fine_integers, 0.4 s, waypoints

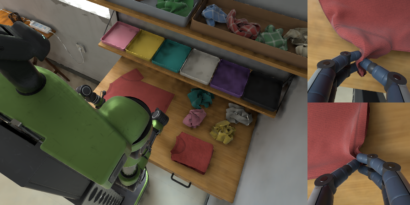R 385 -137 818, 12 0 -99, -5 -100 -1, 0, tips 0 -6 145, 12 5 146, -12 5 146. L 327 181 846, 13 0 -99, 11 -99 2, 0, tips 0 10 144, 12 -4 146, -12 -3 146. Base. Camera -81 -384 2017, 45 22 -86, 46 -89 1
38525,-13744,81821,-31323,754,-1811,0,0,-611,14531,1152,499,14647,-1152,453,14606,32658,18084,84632,31220,1784,2075,0,0,954,14439,1152,-389,14593,-1151,-331,14635,0,0,0

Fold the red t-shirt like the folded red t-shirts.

37007,-13859,80821,-31189,850,-2799,0,0,2497,12465,1152,-1843,13263,-1152,-1826,13251,29798,17945,81632,31092,1790,2824,0,0,-1918,12652,1151,1849,13321,-1152,2044,13252,74,-76,3
